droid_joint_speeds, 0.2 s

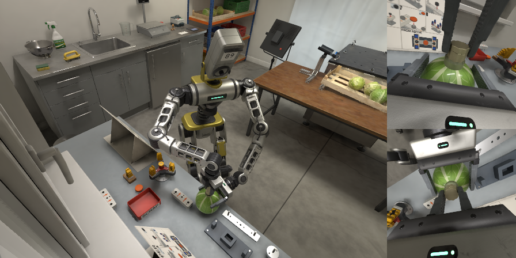R joints 79 36 -82 83 -99 91 -57, 511 -186 153, 1 0 -100, 97 23 1, 30. L joints 69 -3 -118 46 -137 -35 40, 514 -197 101, 17 -97 -15, -98 -17 0, 103. Torso joints 392. Base. Camera 1027 -482 1041, -71 27 -65, 32 95 4

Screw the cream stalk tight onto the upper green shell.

[-0.07, 0.00, 0.10, 0.01, -0.06, 0.04, 2.04, 1.00, 0.00, 0.00, 0.00, 0.00, 0.00, 0.00, 0.00, 0.10, 0.000, 0.000, 0.000, 0.00]
